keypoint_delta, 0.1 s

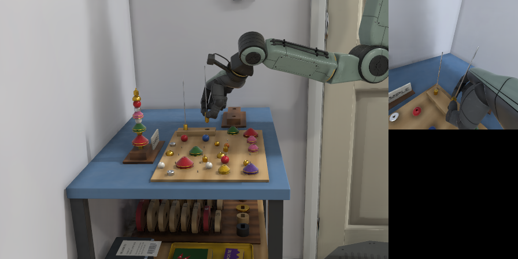R 23 336 1235, -33 94 -8, -24 0 97, 0, tips 22 41 128, 25 69 130, 8 52 79, -13 49 71. Base. Camera 1155, -1 29 96, 100 4 0

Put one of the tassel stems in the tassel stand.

R500496500499500504501500496t500503499i500497499m500501499r500501499 B500500500
